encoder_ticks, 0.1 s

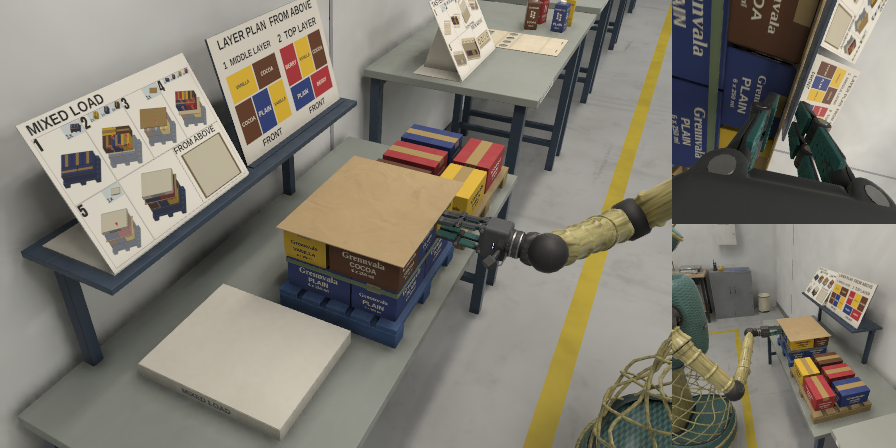R joints 36 6 103 109 -46 75 -19, 652 278 243, 97 23 0, 0 0 100, 25. Torso joints 607. Base. Camera 65 1311 1040, 55 -61 -56, -74 -67 0
2460,2114,3225,3289,1526,2901,1826,25,607,0,0,2048

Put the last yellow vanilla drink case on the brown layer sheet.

2447,2119,3217,3314,1513,2918,1817,25,608,0,0,2048
